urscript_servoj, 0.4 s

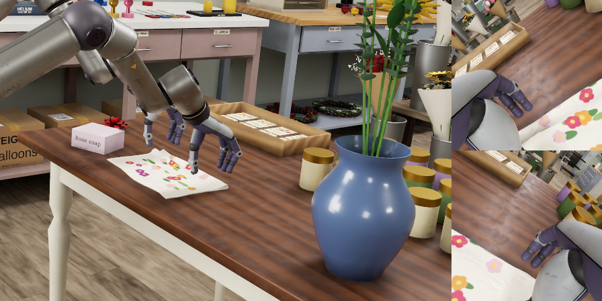R joints -12 53 90 -83 14 75, 691 -62 50, 0 7 -100, 98 18 2, 62, tips 16 12 137, 26 91 138, 6 91 138, -15 91 134. L joints -5 45 105 -107 24 112, 651 156 51, 2 -7 -100, -98 -19 0, 62, tips 16 -12 137, 26 -91 138, 5 -91 138, -15 -91 134. Camera -39 -1638 626, 42 86 -29, 91 -41 10
servoj([-0.2149, 0.9323, 1.5654, -1.4418, 0.2434, 1.3066]) # right
rq_move(105) # right
set_thumb([0.016, 0.012, 0.137]) # right
set_index([0.026, 0.091, 0.138]) # right
set_middle([0.006, 0.091, 0.138]) # right
set_ring([-0.015, 0.091, 0.134]) # right
servoj([-0.0955, 0.7788, 1.8303, -1.8742, 0.4168, 1.9540]) # left
rq_move(104) # left
set_thumb([0.016, -0.012, 0.137]) # left
set_index([0.026, -0.091, 0.138]) # left
set_middle([0.005, -0.091, 0.138]) # left
set_ring([-0.015, -0.091, 0.134]) # left

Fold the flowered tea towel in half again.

servoj([-0.2659, 0.9005, 1.5021, -0.9722, 0.2786, 0.8106]) # right
rq_move(104) # right
set_thumb([0.017, 0.012, 0.136]) # right
set_middle([0.005, 0.090, 0.138]) # right
set_ring([-0.015, 0.091, 0.133]) # right
servoj([-0.1226, 0.7430, 1.8122, -1.7270, 0.3821, 1.7388]) # left
set_thumb([0.017, -0.012, 0.137]) # left
set_ring([-0.016, -0.092, 0.134]) # left
